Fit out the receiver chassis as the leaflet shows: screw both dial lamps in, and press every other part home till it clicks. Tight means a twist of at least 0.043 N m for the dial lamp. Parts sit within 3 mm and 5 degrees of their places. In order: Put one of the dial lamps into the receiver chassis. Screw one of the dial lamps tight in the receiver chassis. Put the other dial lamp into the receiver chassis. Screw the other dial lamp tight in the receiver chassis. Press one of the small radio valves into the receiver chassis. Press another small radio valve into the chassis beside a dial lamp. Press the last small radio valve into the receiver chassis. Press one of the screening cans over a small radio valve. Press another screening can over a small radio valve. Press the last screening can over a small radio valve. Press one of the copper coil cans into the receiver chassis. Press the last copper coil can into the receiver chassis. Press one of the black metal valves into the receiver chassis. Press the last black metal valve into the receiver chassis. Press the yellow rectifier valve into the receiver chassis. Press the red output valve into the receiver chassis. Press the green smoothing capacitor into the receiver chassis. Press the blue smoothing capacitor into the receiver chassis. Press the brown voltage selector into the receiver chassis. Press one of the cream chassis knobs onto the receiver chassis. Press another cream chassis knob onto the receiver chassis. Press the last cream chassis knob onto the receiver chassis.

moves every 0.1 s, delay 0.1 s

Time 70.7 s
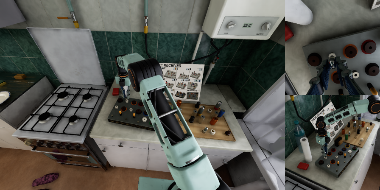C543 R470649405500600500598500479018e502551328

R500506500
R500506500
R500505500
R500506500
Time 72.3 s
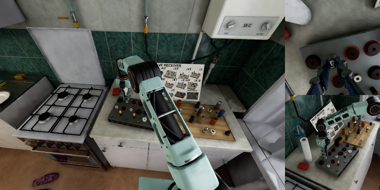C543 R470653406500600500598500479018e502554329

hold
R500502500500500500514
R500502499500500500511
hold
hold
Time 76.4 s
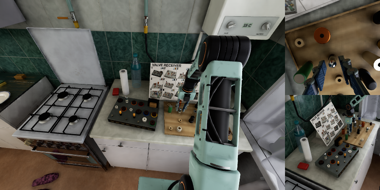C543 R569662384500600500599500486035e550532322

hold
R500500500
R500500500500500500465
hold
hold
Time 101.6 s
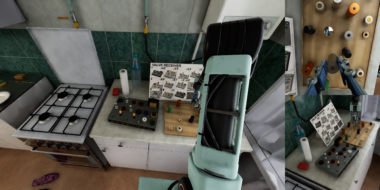C543 R584636379500600501525501403026e546523314

R439492515500489500500
R435498515500488500500
R436501514500488501500
R438502515500489501500
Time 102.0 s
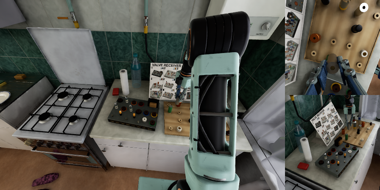C543 R557633385501600500542500409026e535520311

R438501515500488501500
R437500515500488500500
R436499515500488500500e474510506
R438500514500489501500e474511507
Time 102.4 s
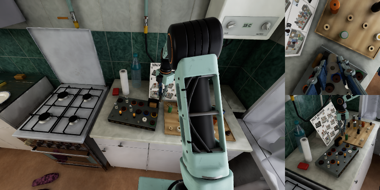C543 R526633392501600500559499420026e523524314

R439500515500489501500e477513508
R439500515500488501500
R438500515501488501500
R440499515501488500500
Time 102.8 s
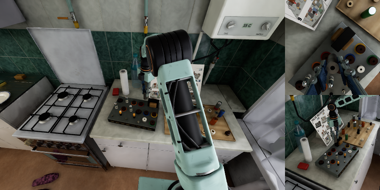C543 R502633398500600499571499430026e515529317

R444498515501489500500
R449499514500489501500
R456500511500488501500
R464501508501489501500
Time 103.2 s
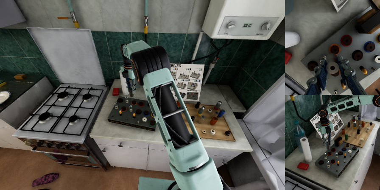C543 R477633405500600499584499445026e504543324

R477505505501491501500
R490509503500493500500
R498507501500496500500
R500502500
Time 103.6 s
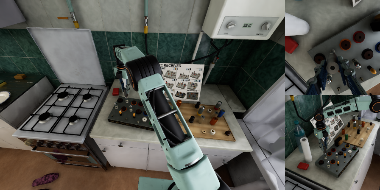C544 R470636406500600500589499454026e501548326

hold
hold
R500503501
R500506501
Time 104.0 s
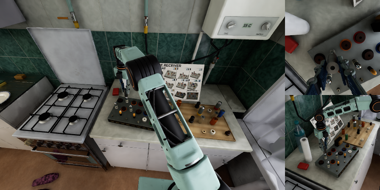C543 R470636406500600500589500454026e501548326

R500513500
R501519499
R501522499
R500520500
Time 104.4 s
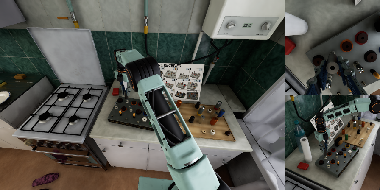C543 R470643406500600500589500454026e501550327

R500516501
R500511500
R500505500
hold
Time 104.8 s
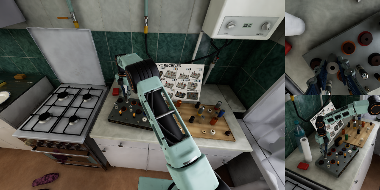C543 R470648406500600500589500454026e500552328

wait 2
R500501500
R500502500
R500503500
R500504500
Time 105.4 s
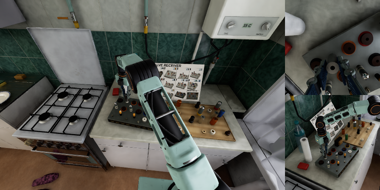C543 R470649406500600500589500454026e500553328

R500504500
R500504500
R500504500
R500504499
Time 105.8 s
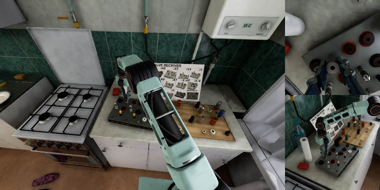C543 R470651406500600500589500454026e500553328

R500503499
R500503500
R500504500
R500505500
